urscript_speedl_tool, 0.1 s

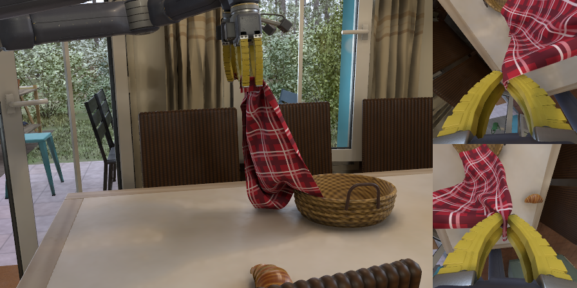R 77 92 978, 7 98 -16, 9 -17 -98, 1. L 55 91 1162, 3 99 14, -30 14 -94, 0. Camera 1225, 0 22 97, 100 2 0

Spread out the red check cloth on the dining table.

speedl(in_tool([0.004, 0.013, -0.029, -0.02, 0.00, -0.05]), a=5) # right
rq_move(254) # right
speedl(in_tool([0.006, 0.002, -0.031, 0.00, 0.00, 0.00]), a=5) # left
rq_move(255) # left
